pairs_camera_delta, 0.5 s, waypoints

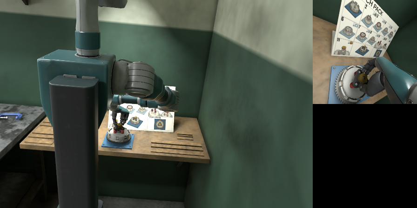R -211 113 1386, -7 92 38, 60 -27 76, 30, tips 13 24 124, 24 69 125, 6 69 125, -10 43 56, -22 42 51. Base. Camera 757, 9 -92 -38

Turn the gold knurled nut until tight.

position x=+2 y=+1 z=-1 rotation rx=+4.6 ry=-58.3 rz=-24.1 grip=+13 thumb thumb_x=+1 thumb_y=-6 thumb_z=+0 index index_x=+0 index_y=+6 index_z=+0 middle middle_x=+0 middle_y=+7 middle_z=+0 ring ring_x=+0 ring_y=-2 ring_z=+7 little little_x=+1 little_y=-2 little_z=+5 | base forward=+0 left=+0 turn_left=+0.0
